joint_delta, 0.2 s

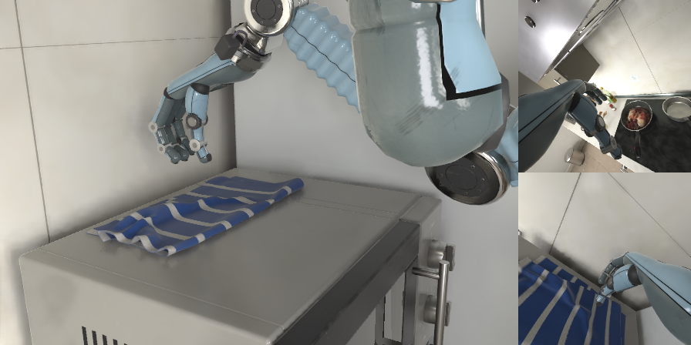R joints 19 59 37 79 26 -88 13, 422 -696 1350, -6 7 -100, 66 -74 -9, 32, tips 16 65 127, 25 113 127, 6 113 127, -11 114 122, -28 117 106. L joints 98 42 -55 107 61 -101 78, 514 -19 1519, 0 0 -100, -100 0 0, 108, tips 16 -23 126, 25 -155 127, 7 -155 127, -11 -156 122, -28 -156 103. Torso joints 705. Camera 485 45 1523, -21 -94 -27, -98 22 -2

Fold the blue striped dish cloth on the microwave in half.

R484529534420530527439501t500500500i500500500m500500500r500500500l500500501
